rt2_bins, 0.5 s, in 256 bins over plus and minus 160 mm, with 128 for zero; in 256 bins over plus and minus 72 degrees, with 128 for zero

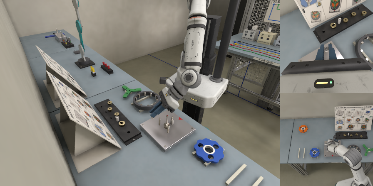R 562 84 104, 53 -47 -71, -67 -75 0, 13. Camera 1033 436 619, -61 -55 -56, -65 76 -4

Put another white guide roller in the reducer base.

0 119 181 126 128 128 146 255
